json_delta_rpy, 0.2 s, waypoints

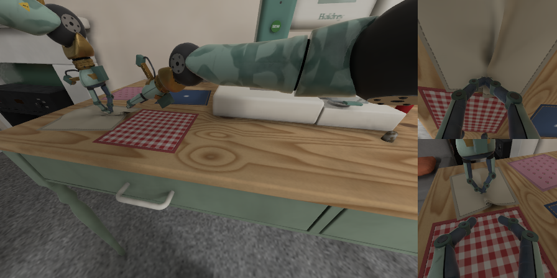R 410 255 49, 14 86 -50, 99 -16 0, 26, tips 0 -19 96, 0 18 97. L 418 348 24, 1 -14 -99, 99 10 0, 0, tips 0 1 97, 0 -4 98. Camera 125 19 167, 81 16 -56, 20 -98 0

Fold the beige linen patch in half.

{"right": {"position": {"x": 7.0, "y": 15.2, "z": -10.4}, "thumb": {"thumb_x": 0.0, "thumb_y": 0.4, "thumb_z": 0.4}, "index": {"index_x": 0.0, "index_y": -0.1, "index_z": 0.0}}, "left": {"position": {"x": -0.6, "y": -0.4, "z": 5.6}, "rotation": {"roll": 0.0, "pitch": 0.1, "yaw": 0.0}, "grip": 0.01, "thumb": {"thumb_x": 0.0, "thumb_y": -13.6, "thumb_z": -7.9}, "index": {"index_x": 0.0, "index_y": 19.7, "index_z": -11.4}}}
